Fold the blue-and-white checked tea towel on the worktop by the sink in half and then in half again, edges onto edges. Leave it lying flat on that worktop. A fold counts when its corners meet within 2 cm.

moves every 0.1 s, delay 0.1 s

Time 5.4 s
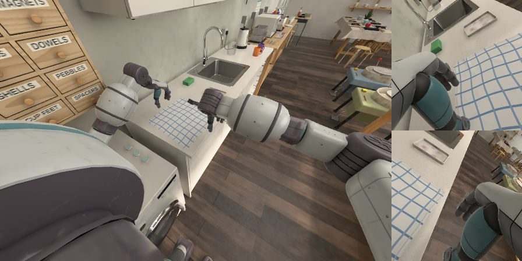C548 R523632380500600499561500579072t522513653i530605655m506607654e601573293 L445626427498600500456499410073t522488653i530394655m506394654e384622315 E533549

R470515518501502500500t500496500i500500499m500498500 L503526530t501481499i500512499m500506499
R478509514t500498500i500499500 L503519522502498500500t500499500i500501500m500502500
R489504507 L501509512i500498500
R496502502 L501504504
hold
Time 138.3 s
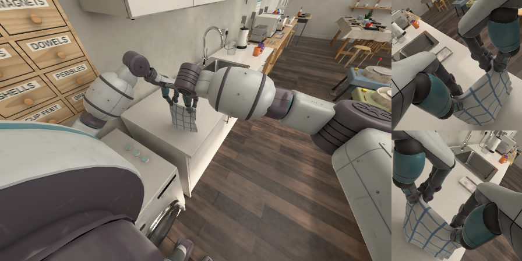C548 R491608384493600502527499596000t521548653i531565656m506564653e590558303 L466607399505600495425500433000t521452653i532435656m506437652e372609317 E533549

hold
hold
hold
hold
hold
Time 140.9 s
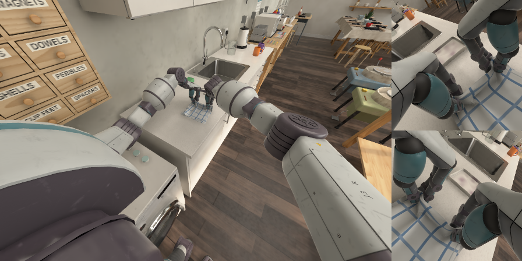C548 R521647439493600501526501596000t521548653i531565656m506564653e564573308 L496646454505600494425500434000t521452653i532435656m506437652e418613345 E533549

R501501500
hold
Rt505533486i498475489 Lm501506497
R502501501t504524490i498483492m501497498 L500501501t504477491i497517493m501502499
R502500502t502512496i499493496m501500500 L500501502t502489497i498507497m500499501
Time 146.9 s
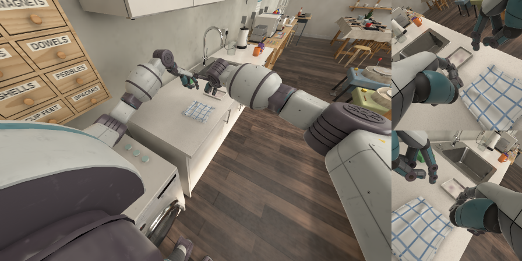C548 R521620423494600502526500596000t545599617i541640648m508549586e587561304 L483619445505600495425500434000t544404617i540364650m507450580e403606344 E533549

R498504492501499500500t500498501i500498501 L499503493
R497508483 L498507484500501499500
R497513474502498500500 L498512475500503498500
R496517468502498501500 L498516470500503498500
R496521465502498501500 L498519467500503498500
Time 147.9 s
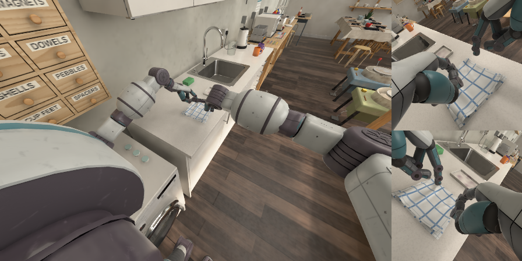C548 R518635400492599508522494597000t545596617i540636650m508550580e602572292 L481632424510599496421506439000t544404617i540364650m507450580e390616326 E533549

R496529471502499500500 L498527473500503498500
R496526475 L498525477
R497522481501498501500 L499522483499502499500
R498517486 L499516488
R499509493 L500509494
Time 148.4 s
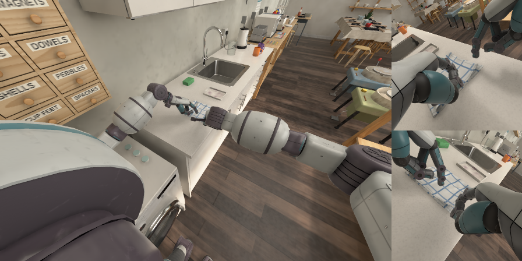C548 R516648386492599511520491598000t545596617i540636650m508550580e607581285 L480645411513599496419508442000t544404617i540364650m507450580e384623314 E533549

L500504498500500500500
hold
R500501500
hold
hold
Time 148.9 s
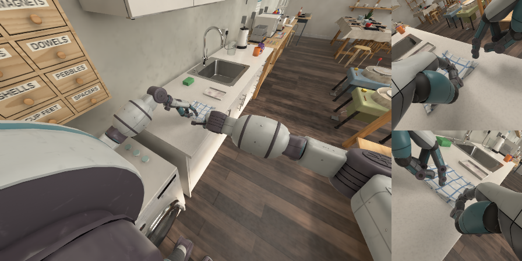C548 R515650384491599511519491598000t545596617i540636650m508550580e608583284 L480648409513599496418508443000t544404617i540364650m507450580e384624312 E533549

R499503501 L500503500
R498506502 L500507500
R497508502 L500510500
R497507501 L500509500
R497506501 L500507500
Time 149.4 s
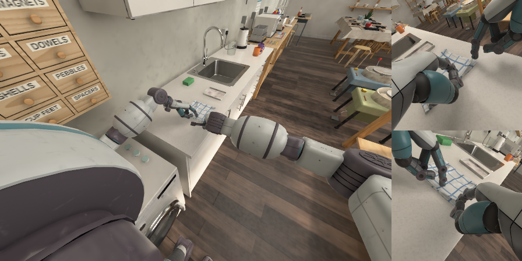C548 R515652385491599510519491598000t545596617i540636650m508550580e607584284 L480650409513599496418508443000t544404617i540364650m507450580e384624312 E533549

R498505500 L500505500
R499504500 L500503500
L500502500
hold
hold
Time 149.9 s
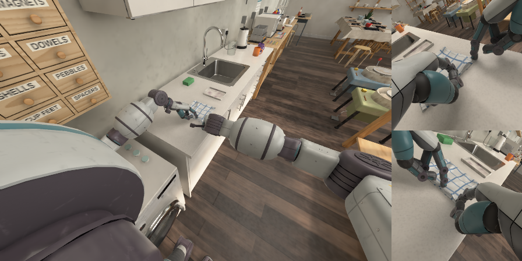C548 R514655385491599511519491598000t545596617i540636650m508550580e606585284 L480652409513599496418508443000t544404617i540364650m507450580e384625311 E533549

R500501501
R500502501 L500501500
hold
R499501500 Li500499500
R497501501
R496501502
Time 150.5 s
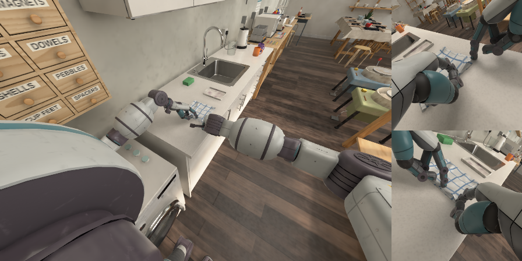C548 R514655385491599511519491598000t545596617i540636650m508550580e606585284 L480653409513599496418508443000t544404617i540364650m507450580e384625311 E533549

R496501502
R497501502 Li500501500
hold
R499500501
Li500501500
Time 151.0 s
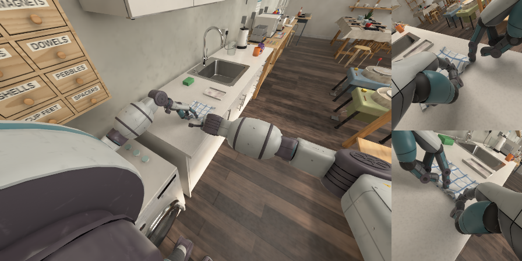C548 R512655386491599511519491598000t545596617i540636649m508550580e604585285 L480653409513599496418508443000t544404617i540363649m507450580e384625311 E533549

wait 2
R501501500
R503501499
R505500498
R505500497 Li500501501
R504499498
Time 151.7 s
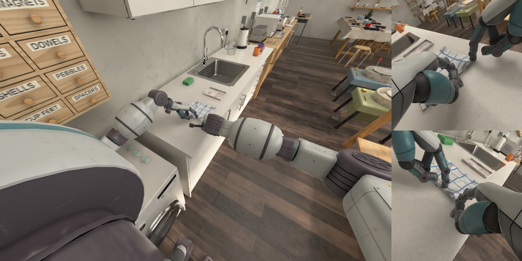C548 R513655385491599511519491598000t545596617i540636649m508550580e605585285 L480653409513599496418508443000t544404617i540364649m507450580e384625311 E533549

R503497499
R504496498
R506496496 Li500501500
R506500495
R504502496
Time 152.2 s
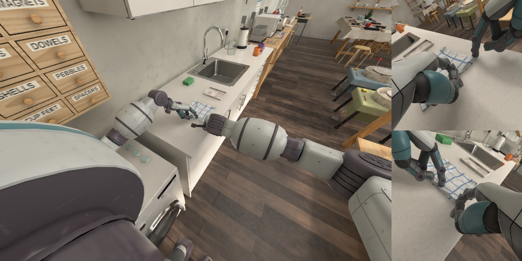C548 R516654384491599511519491598000t545596617i540636650m508550580e607584284 L480653409513599496418509443000t544404617i540364650m507450580e384625311 E533549

R502505498
R501504500
R499503501
R497501502
R495500502
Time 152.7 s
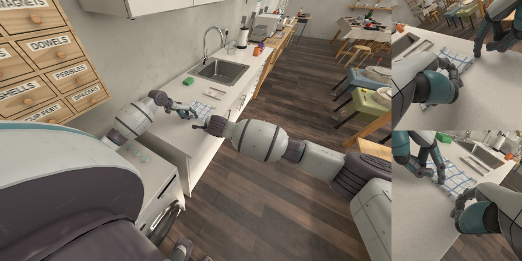C548 R516655383491599511519491598000t545596617i540636650m508550580e608585283 L480653409513599496419508443000t544404617i540364650m507450580e384625311 E533549

R495500502
R495500502
R496500502
hold
Li499500500
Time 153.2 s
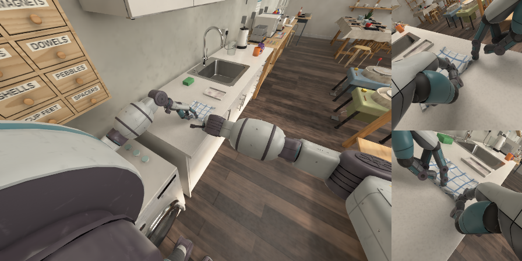C548 R514655384491599511519491598000t545596617i540636650m508550580e606585284 L480653409513599496419508443000t544404617i540364650m507450580e384625311 E533549

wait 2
L501496499
L503491498
L509487495
L515487490i501500500
R500501500 L519491487
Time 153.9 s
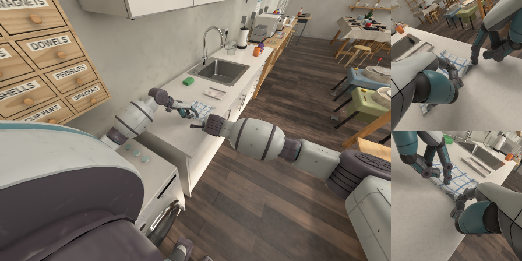C548 R514655384491599511519491598000t545596617i540636650m508550580e606585284 L482649408513599496419508443000t544404617i539364649m507450580e384624312 E533549

L519495487
L515499490
L510502493e507506498
L505505497
L501507499
